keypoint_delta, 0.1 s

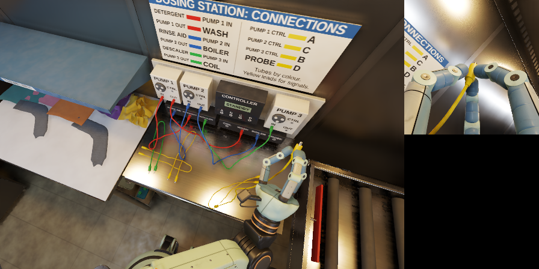R 195 391 161, 36 -56 75, 75 -31 -59, 9, tips 0 -13 146, 10 6 145, -11 7 146. Base. Camera 1909, -2 88 48, 100 2 0

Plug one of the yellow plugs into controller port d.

R509494498507497494493503505t500503499i496498498m503498499
